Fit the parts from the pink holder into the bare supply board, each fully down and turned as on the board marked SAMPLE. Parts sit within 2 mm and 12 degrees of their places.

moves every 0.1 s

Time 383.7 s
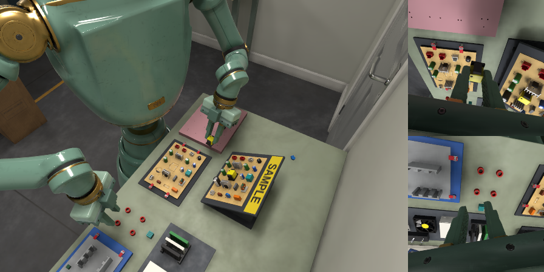C551 R447667319517599498516499599026e365614324 L508673383477593470579499438020e532649466

L469504487500496500500e477511484
L469505486500496500500e476510484
L468505486500496500500
L468505487500496500500
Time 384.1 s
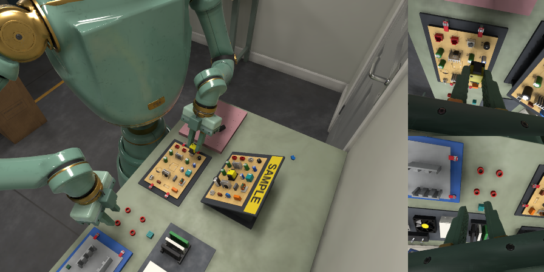C551 R447667319517599498516499599026e365614324 L494675377479593469582500443020e521653459

L468504488500496500500
L468504488500496500500
L470507488499496500500
L481519492
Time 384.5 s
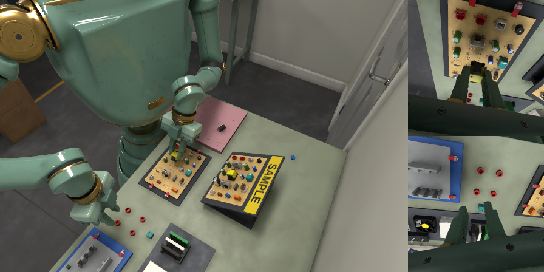C551 R447667319517599498516499599026e365614324 L480678372482593468586499449020e511655453

L494529498
L501522502
hold
hold
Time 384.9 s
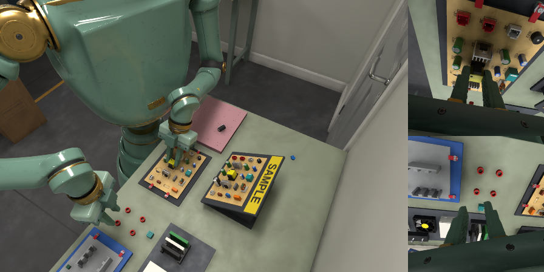C551 R447667319517599498516499599026e365614324 L479686371481593467586499449020e512655455

hold
L501501500
L502502499
hold
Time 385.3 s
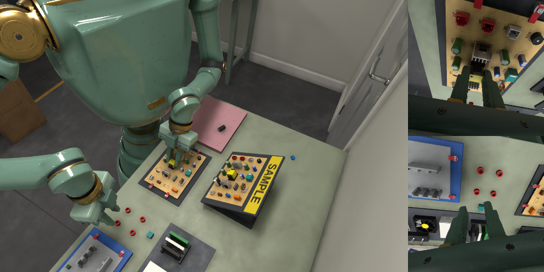C551 R447667319517599498516499599026e365614324 L479687371481593467586499449020e513655455

L500501500
hold
L500501500
L500501500
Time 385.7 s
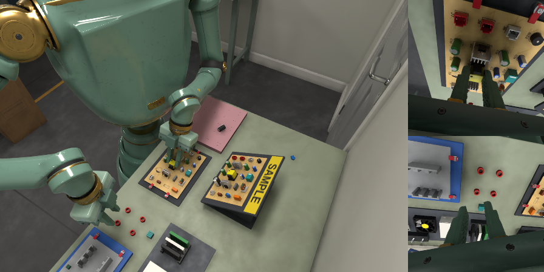C551 R447667319517599498516499599026e365614324 L479688371481593467586499449020e513655455

L500501500
hold
hold
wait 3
L500501501
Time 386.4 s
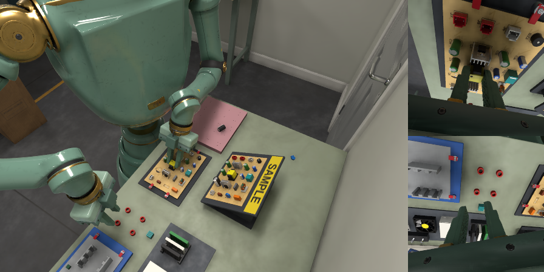C551 R447667319517599498516499599026e365614324 L479688371481593467586499449020e513655455

hold
L500501500
L500501500
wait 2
L500501500500500500514
L499500500500500500505
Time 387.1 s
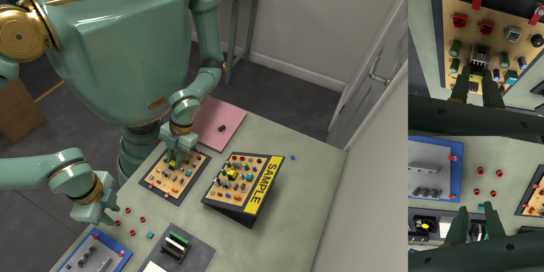C551 R447667319517599498516499599026e365614324 L479688371481593467586499449029e513655455

hold
hold
L500500501
hold
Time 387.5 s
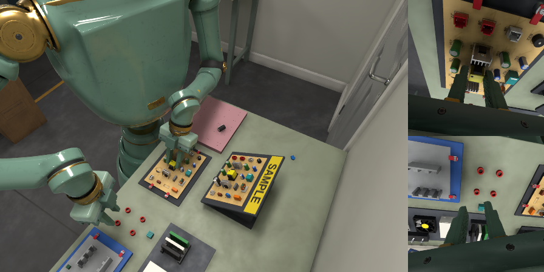C551 R447667319517599498516499599026e365614324 L479688371481593467586499449025e513655455

hold
hold
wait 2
L501489500
L502478500
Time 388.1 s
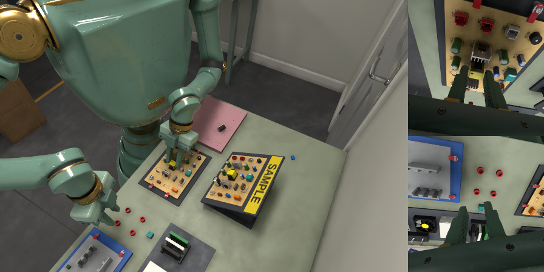C551 R447667319517599498516499599026e365614324 L479685371481593467586499449025e513655455

L502474500
L504476502501499500500
L518485508504496499500
L534494515507493499500
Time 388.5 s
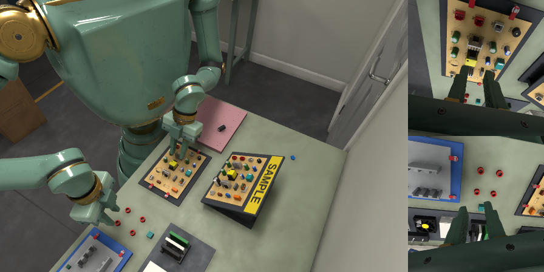C551 R447667319517599498516499599026e365614324 L485677373483594470588500453025e512655453

L541497518509492499500e508499507
L542497518510491499500
L542496518509491499500
L543496519509491498500e541488505
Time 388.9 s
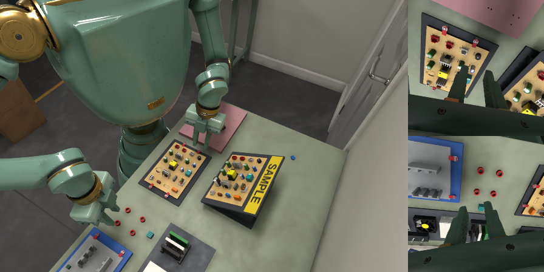C551 R447667319517598498516499599026e365614324 L503675381488597480593505465025e517654456

L544496520510491498500e559479506
L544497521510491499500e556476509
L543497520509491499500e551473510
L542497517509491499500
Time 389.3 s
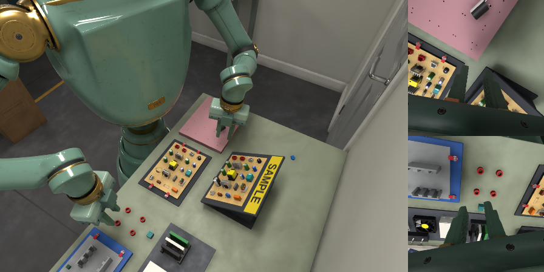C551 R447667319517599498516499599026e365614324 L522674389492599492597506479025e540644460

L541500510510491499500
L538504502510491499500
L537505498509491498500
L536505498509492498500
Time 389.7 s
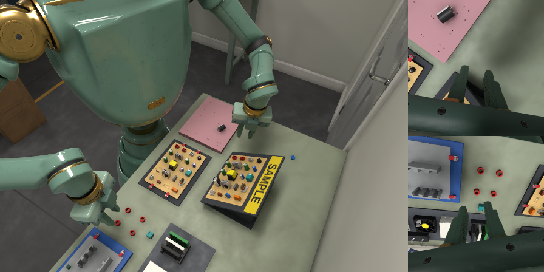C551 R447667319517599498516499599026e365614324 L539675390494600506600506493025e551637458

L536505498509492499500
L537505498508491498500e515485487
L537505498508491498500e512486487
L537506498509491498500e508490484
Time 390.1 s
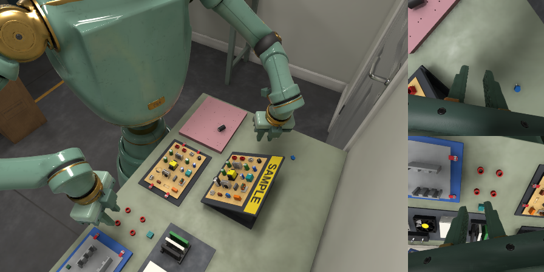C551 R447667319517599498516499599026e365614324 L555678389494598519600505507025e557631452

L536505498509491498500e506491482
L536504499508491498500e508488481
L537503498508492498500e508485480
L535505497508492498500
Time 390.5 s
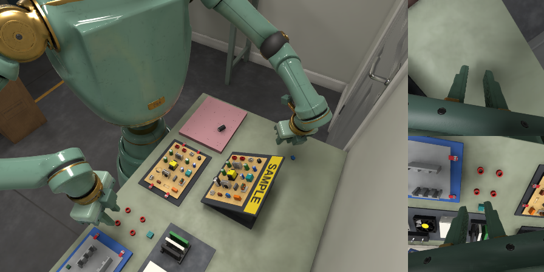C551 R447667319517599498516499599026e365614324 L572680388493595531598501521025e560625443

L526511493505495499500
L516516488
L511517487
L509514488
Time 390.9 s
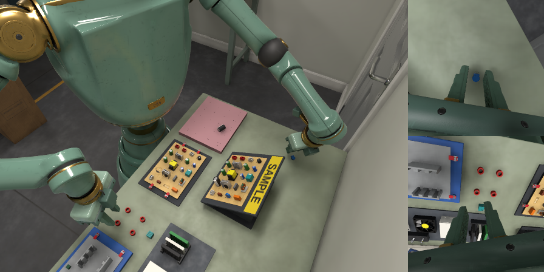C551 R447667319517599498516499599026e365614324 L579687384491594534597500524025e557625432

L506511491
L503507494
L501504497
hold
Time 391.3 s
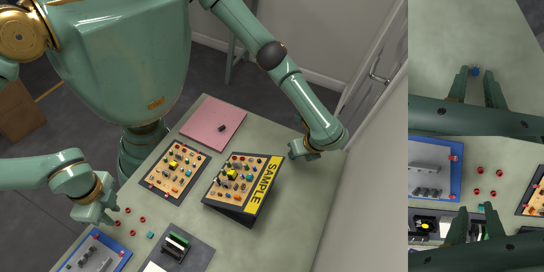C551 R447667319517599498516499599026e365614324 L581689382492594534597500524025e555624428

L500500500
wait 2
L500502501500499500500
L500505502500498500500
L499506503500497500500
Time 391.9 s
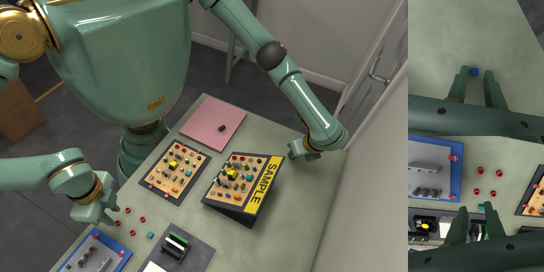C551 R447667319517599498516499599026e365614324 L581691382492594533597500525025e555625428

L498506503
L499506502499499500500
L500505502
L500503502
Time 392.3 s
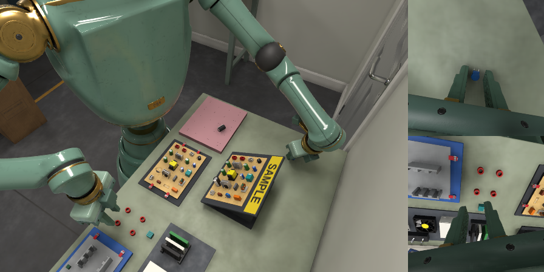C551 R447667319517599498516499599026e365614324 L580693383491594533596500527025e554626428

hold
hold
hold
L500500500500500500497
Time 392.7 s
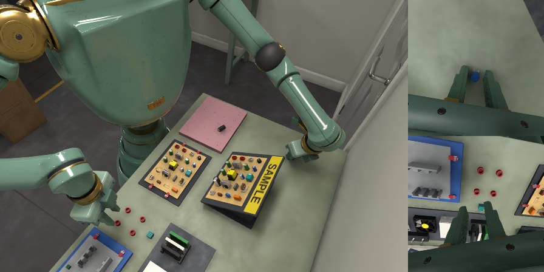C551 R447667319517599498516499599026e365614324 L580694383491594533596500527024e554626429

hold
L500499500500500500497
hold
L500499500500500499497
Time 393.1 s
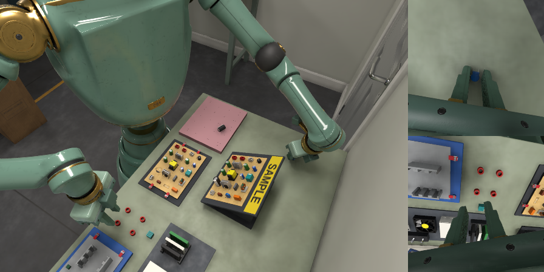C551 R447667319517599498516499599026e365614324 L580694383491594533596500527016e554626428

hold
L500500501500500500497
hold
L500500500500500500497
hold
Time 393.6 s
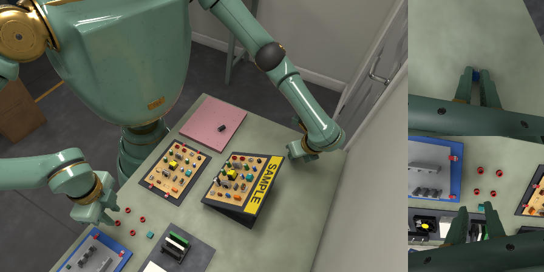C551 R447667319517599498516499599026e365614324 L580694383492594533596499527013e554626429

L499500500500500500497
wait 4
L500500501
hold
hold
hold
L501491502
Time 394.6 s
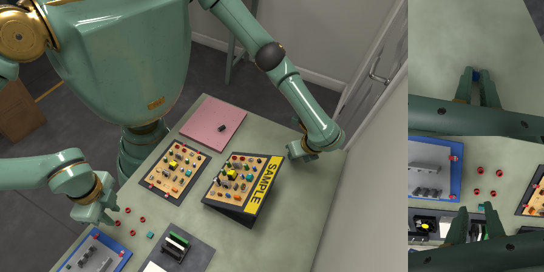C551 R447667319517599498516499599026e365614324 L580693383491594533596499527013e554626429

L501482503500499500500
L499483507500493500500
L497489510500487500500
L496492512500485501500
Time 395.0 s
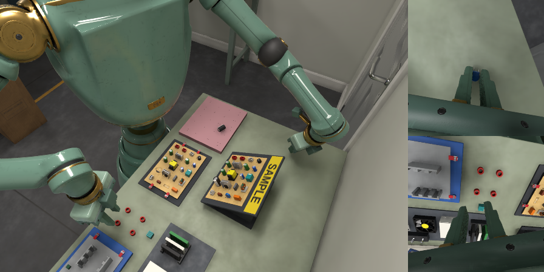C551 R447667319517599498516499599026e365614324 L580687386488594531592499539013e557625434

L496493512500485501500
L496493512501485500500
L495493511501484500500
L493495512500483501500
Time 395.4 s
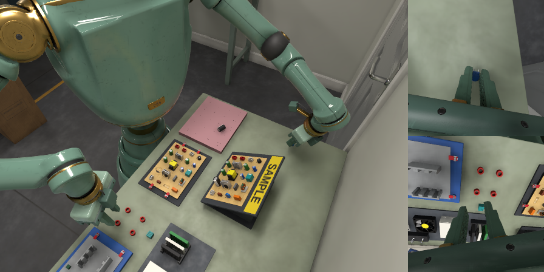C551 R447667319517599498516499599026e365614324 L578684391481594528580499560013e560625441

L491497513500483501500
L489498513500483500500
L489498513500482500500
L489498514500482501500
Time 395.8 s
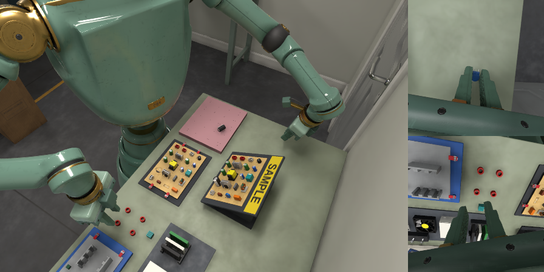C551 R447667319517599498516499599026e365614324 L573683397474594521561499579013e562624452

L489498515500483501500
L489499514500483501500e499501525
L489500513500482500500e498501524
L489499513500482500500e498498525
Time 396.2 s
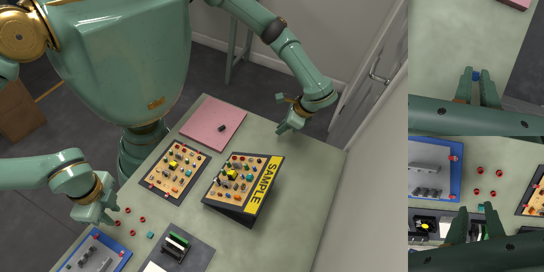C551 R447667319517599498516499599026e365614324 L568683403469594513538499593013e562624463

L490498513500483501500
L490499513500483501500
L490499513500482500500
L491499513500482500500
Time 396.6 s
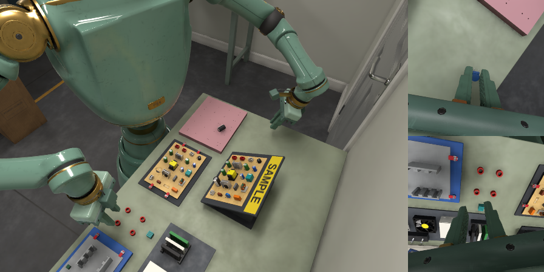C551 R447667319517599498516499599026e365614324 L564682409467594505511499599013e562622474

L490499513500483501500
L489500513500483500500
L488501512500483500500
L486501511500483501500e494494523
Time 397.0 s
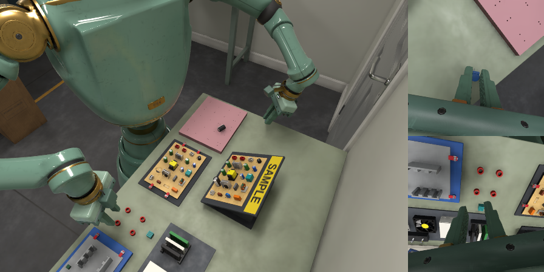C551 R447667319517599498516499599026e365614324 L559683414467594496485499599013e560618485

L486502510500483500500e493494522
L487502510500483500500
L487501511500483500500
L487501511500483500500
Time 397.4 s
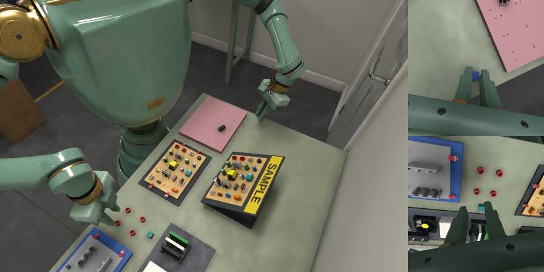C551 R447667319517599498516499599026e365614324 L553683419469594488460499592013e558614494

L487502511500482500500
L488502511499483500500
L487502511499483500500
L487501511500483501500
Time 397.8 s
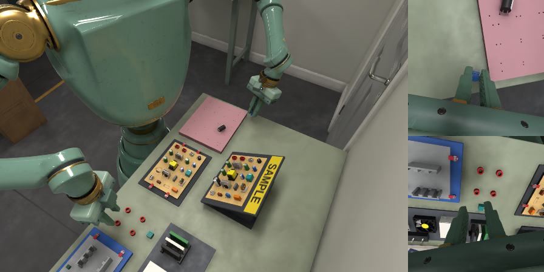C551 R447667319517599498516499599026e365614324 L548684423474594479437500578013e557607502

L487500511500483500500e497484513
L487500511500483500500
L487501511500483500500
L487501511500483500500
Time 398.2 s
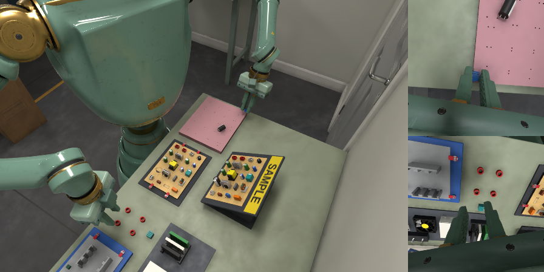C551 R447667319517599498516499599026e365614324 L543685428480594473419499559013e556600507

L488502510500484500500
L492507506500490500500
L496512501
L499509499
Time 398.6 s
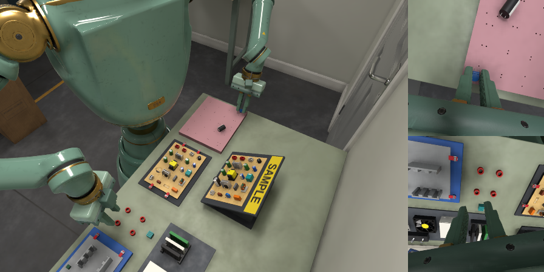C551 R447667319517599498516499599026e365614324 L540688430483594471412499548013e554600509

L500503500
hold
hold
L501501500
hold
